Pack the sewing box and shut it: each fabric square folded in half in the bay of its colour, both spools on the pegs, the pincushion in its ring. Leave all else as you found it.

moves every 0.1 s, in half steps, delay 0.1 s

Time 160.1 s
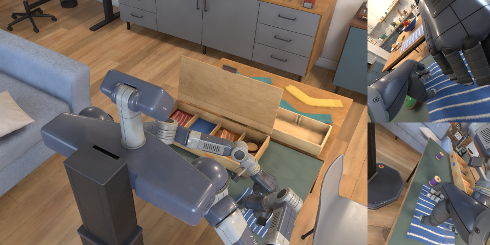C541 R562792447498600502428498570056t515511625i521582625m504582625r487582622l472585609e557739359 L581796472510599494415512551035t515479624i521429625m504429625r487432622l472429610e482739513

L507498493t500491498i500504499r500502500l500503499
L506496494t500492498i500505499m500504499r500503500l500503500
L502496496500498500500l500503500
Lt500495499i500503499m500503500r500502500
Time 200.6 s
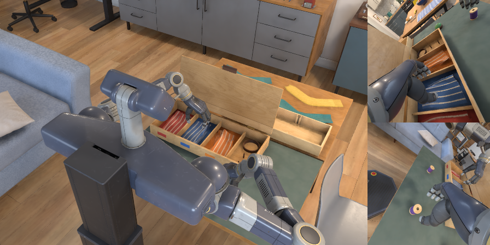C541 R540776471500600500426500568061t515509625i521585625m504585625r487586622l473587609e581725381 L515774562500600501406500535057t515489625i521417625m504417626r487416622l472414610e425736541

L467498431e454524484
L466498429e458522482
L466498429e459522481
L464500428e461522480
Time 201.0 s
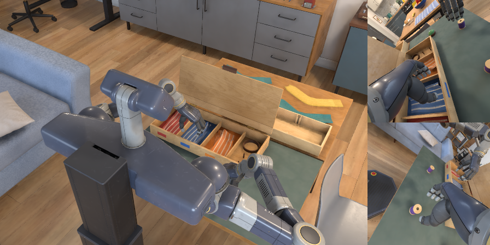C541 R540776471500600500426500568061t515509625i521585625m504585625r487586622l473587609e581725381 L508774549500600500406500535057t515489625i521417625m504417626r487416622l472414610e414742537

R499500498 L465500430e463520479
R498506497 L465498430e464518478
R496512493 L462500429t500501500i500499500m500499500l500499500e463520476
R495520492 L459504429e463522472
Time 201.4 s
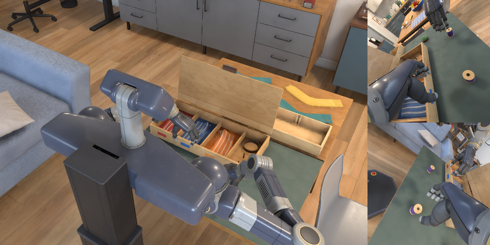C541 R540778470500600500426500568061t515509625i521585625m504585625r487586622l473587609e581725381 L500774531500600500406500535057t515489625i521417625m504417626r487416622l472414610e406746532

R495526492500500500500 L458510427t500501500r500499500e463524469
R495530492 L461516432e466526465
R496530493 L467526441e468526461
R498530497 L473538453
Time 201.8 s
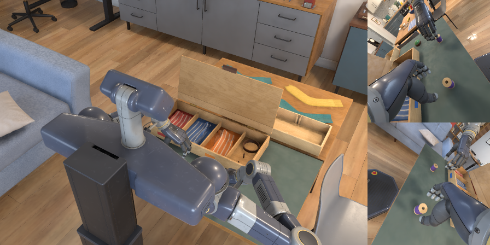C541 R539783469500600500426500568061t515509625i521585625m504585625r487586622l473587609e579728379 L492776518500600500406500535059t515490625i521416625m504416625r487416622l472413610e397752525

R499530498 L477550467
R499526498 L485552481
R500522500 L492550491
R500516500 L496538498
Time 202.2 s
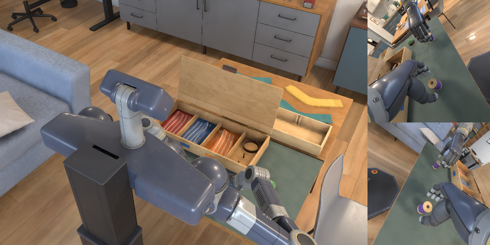C541 R539790469500600500426500568061t515509625i521585625m504585625r487586622l473587609e578731379 L488787510500600500406500535059t515490625i521416625m504416625r487415622l472413610e391758515

R499510498 L499526498
R499504498 L500512500
hold
hold
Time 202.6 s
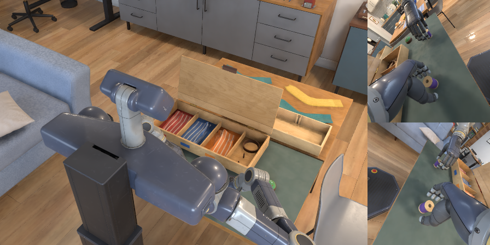C541 R539792469500600500426500568061t515509625i521585625m504585625r487586622l473587609e578732379 L488792510500600499406500535059t515490625i521416625m504416625r487415622l472413610e390760512

hold
R499500498t500504500i500494500m500495500r500495500l500495500 L501498497502500499500t500496500i500504500m500505500r500505500l500504500
Rt500508500l500491500 L502496496i500505500
Rt500509500m500495500r500495500l500496500 Lt500496500i500505500m500505500r500505500
Rt500503500i500495500m500495500r500495500l500497500 Lt500496500i500505500m500505500r500505500l500503500
Rt500503499m500495500r500495500l500498500 L500498500t500496500i500504500l500503500
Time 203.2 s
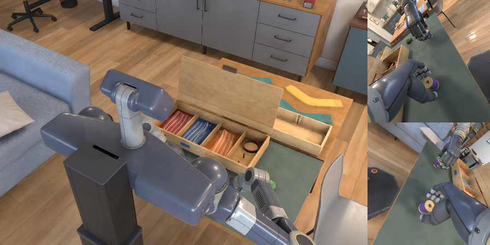C541 R539792469500600500426500568050t515515625i521579625m504581625r487581622l473580609e578732379 L488792510500600500406500535051t515487625i521421625m504421626r487420622l472417610e391760512

Ri500498500m500499500 Lt500496500l500503500
Rt501508499i500496500m500499500 Li500502500l500503500
Rt500501500i500499500r500496500l500496500 Lt500493498i500505499m500503499r500504500l500505500
Rt500504500i500497500m500497500 Lt500499500i500501500m500501500
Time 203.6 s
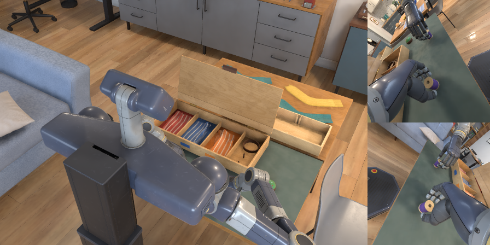C541 R539792469500600500426500568042t515519624i521576625m504577625r487576622l473578609e578732379 L488792510500600500406500535043t515482625i521425626m504424625r487424622l472421610e391760513

Rt500499500i499500500m501500500 Lt500495500i500503500m500502500
Rt500505500i500497500m500499500 Lt500500501i500500501m500502500
Rt500500501i500499500m500497500 Lt500495500i500503500
Rt500503500i500498500m500498500 Lt500501500i499500500m500501500
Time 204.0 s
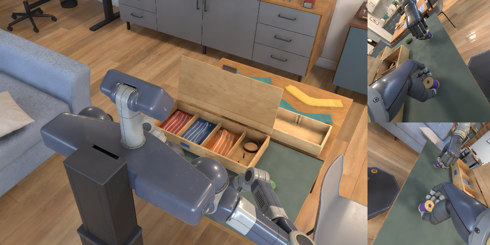C541 R539792469500600500426500568038t515522624i521573625m504576625r487573622l472575609e578732379 L488792510500600500406500535035t515478624i521428625m504427625r487427622l472425610e391760513

Rt500501500i500497500m500497500r500497500l500498500 Lt500498500i500503500m500503500r500503500l501503500
Rt500502500i500499500m500499500l500497500 Lt500496499i500503499m500501500
Rt500507499i500497500m500498500 Lt500499500i500502500m500502500
Rt500501500i500499500m500499500
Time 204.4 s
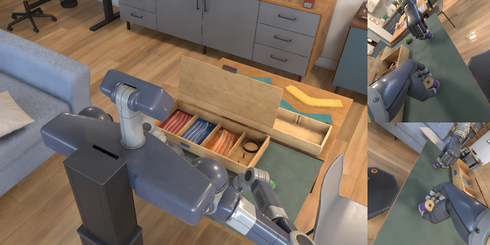C541 R539792469500600500426500568033t515524624i521570625m504573625r487571622l472574609e578732379 L488792510500600500406500535032t515477625i521430626m504429625r487429622l472426610e391760513

Rt500505499i500496500m500498500r500497500l500496500 Li500499500m500504500r500503500l500503500
Rt500508498i500494499m500497499r500496500l500495500 Lt500496500i500502500m500501500l500504500
Rt500506499i500496499m500498500 Lt501490498i500505499m500502499
Rt500504499m500498500r500497500l500497500 Lt501485496i500508498m500502499r500504500l500504500
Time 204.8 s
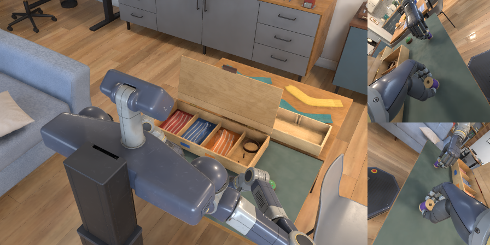C541 R539792469500600500426500568027t515528624i521569625m504571625r487567622l472569610e578732379 L488792510500600500406500535029t515476624i521431625m504432625r487432622l473430610e391760513

Rt501505499i500496499 Li500508498m500503499
Rt501507498i500495499m500498499 Li500509498m500504499l500503500
Rt501508498m500498499
Ri499494499m500497499
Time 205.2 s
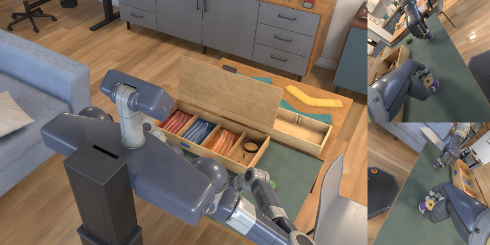C541 R539792469500600500426500568026t515528624i521568625m504570625r487565622l472566610e578732379 L488792510500600500406500535025t515472624i521431625m504432625r487436622l473434610e391760513

hold
hold
R499484498 L497488499
R500468500 L497478499501502502500
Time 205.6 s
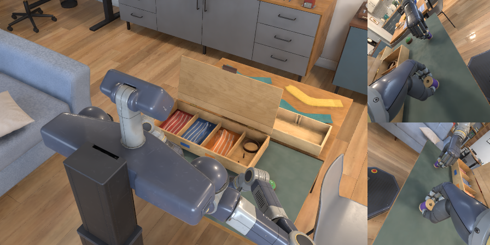C541 R539792469500600500426500568026t515528624i521568625m504570625r487564622l472566610e578732379 L488792510500600500406500535025t515472624i522431625m504432625r487436622l473435610e391760513

R501458502 L499468498
R503452508e515474512 L503462501
R511454524 L506460506
R516460540 L509464511
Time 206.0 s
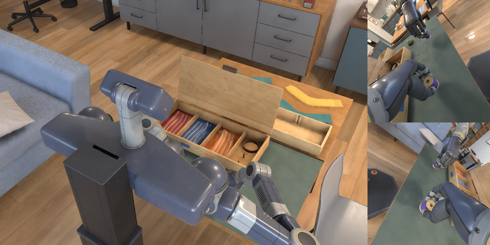C541 R540783470500600500426500568025t515528624i521567625m504570625r487564622l472566610e579728380 L488785510500600501407499536025t515472624i522431625m504432625r487436622l473435610e392758517

R523466554 L518468517
R526470562 L526468522
R523476561e524486560 L529470527
R520482556e520486556 L528474529
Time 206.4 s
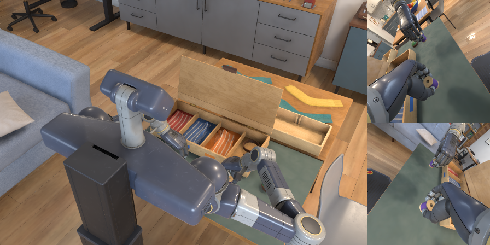C541 R544776479500600500426500568025t515529624i521567625m504570625r487564622l472566610e585726391 L492779513500600501407499536025t515472624i522431625m504432625r487436622l473435610e398754524

R520488554e514492555 L530482528
R520490554e511496555 L531488526
R518492557e509496558 L531490523
R517494560e506498558 L531492523502498499500
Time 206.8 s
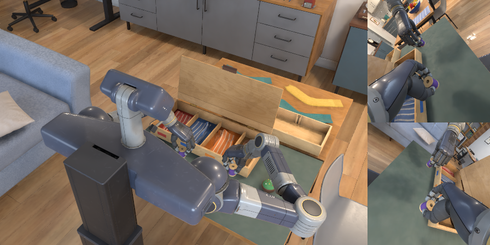C541 R549773492500600499426500568025t515529624i521567625m504570625r487564622l472566610e589724403 L498774520499600500407499536025t515472624i522431625m504432625r487436622l473435610e405750530

R521496558e503498557 L531492526502496499500
R522498557t500509498m500496499r500499500e501500554 L531492526500496500500
R525498558e500500555 L532492527500494500500
R527502557t500511498i500495499e497500554 L532494527501494497500e526484514
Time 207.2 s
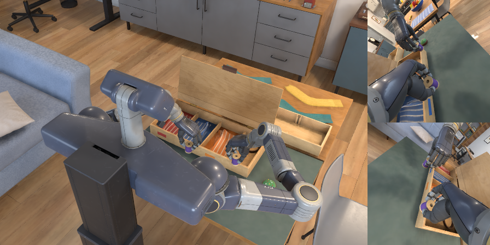C541 R554772507500600500426500568025t515529624i521566625m504570625r487564622l472566610e589723416 L507772526499600501406499534025t515472624i522431625m504432625r487436622l473435610e411747534

R525508550i500494499m501495499 L532496527501494497500
R520514539 L532496527502494499500
R511526521t501512497i500493498m501493498r500499500l500498500 L530496524500494500500
R504534507m500493498r500498500 L525496520500494500500
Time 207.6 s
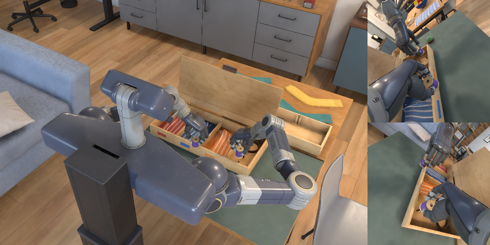C541 R560774518500600499426500568024t515529624i521566625m504570625r487563622l472566610e588724426 L514771532500600501405500530025t515472624i522431625m504432625r487436622l473435610e417744537

R500532500 L518498513502494499500
R499524498t500507498i499496499m500495498 L511498510
R499512498m500495499
Ri500497500 L500500500
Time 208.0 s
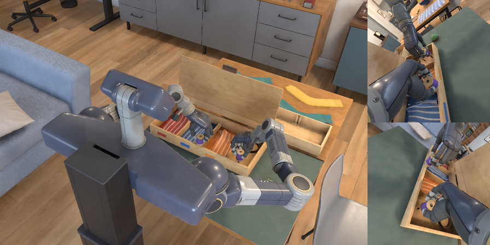C541 R561781519500600500426500568024t515529624i521565625m504570625r487562622l472564610e587728427 L519771536500600501404500526025t515472624i522431625m504432625r487436622l473435610e421743538

Rt500509498
Lt502489498i499510498m501504499
R496500498t500507499
R494500494t500505499i499497499m501496499e502494499
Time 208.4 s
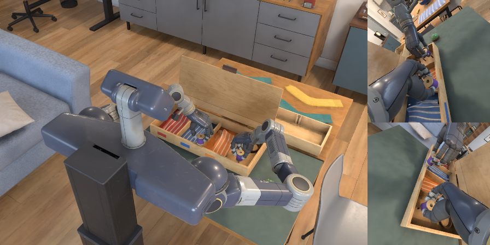C541 R561781519500600500426500568024t515529624i521566626m504570626r487562622l472564610e587728427 L519771536500600501404500526025t515472624i521432625m504432625r487436622l473435610e421743538

R493502493502502499500t500504499i499498499
R494504494t500503499i500499499
R496506498500500500500i500499500
R499508498t500504499
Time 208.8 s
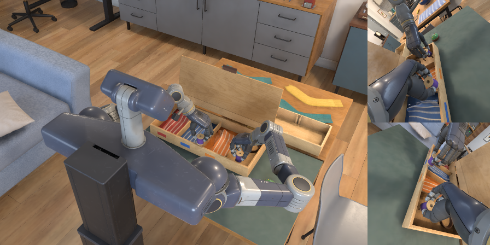C541 R560782518500600501427500568025t515528624i521566625m504570626r487562622l472564610e588728426 L519771536500600501404500526025t516473624i521432625m504433625r487436622l473435610e421743538

R499510498t500507499i500498500
R499510498
R499510498t500506499
R499510498t500504499i500499500
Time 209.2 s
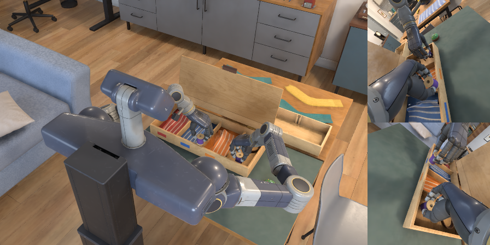C541 R560785518500600500427500568025t515528624i521566626m504570626r487562622l472564610e587729426 L519771536500600501404500526025t516473624i521432625m504433625r487436622l473435610e421743538

R499510498
R499510498t500503499m500497499
R499508498t500503499i499500499
R499508498t500502499
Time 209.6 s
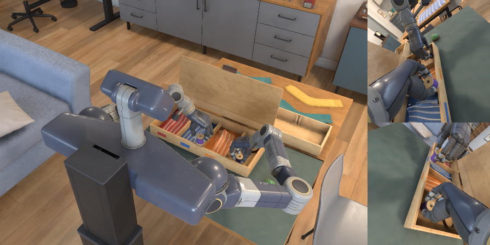C541 R560787518500600500427500568025t515528624i521566626m504570626r487562622l472564610e587731426 L519771536500600501404500526025t516473624i521432625m504433625r487436622l473435610e421743538

R499510498
R497510499t500507499i500498500
R497508499t501511498i500496500m500496499
R497506499t501513497i500495499m500495498
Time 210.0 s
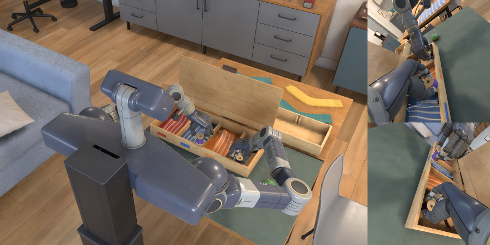C541 R560789518500600500427500568026t515527624i521566625m504569626r487562622l472564610e586732426 L519771536500600501404500526025t516473624i521432625m504433625r487436622l473435610e421743538

R497504499i500495499
R500504500t499509498l500499500
R500506500t499508498i500496499m500495499
R499498498t499507498i500497499 Lt500488497i499508498m500502500
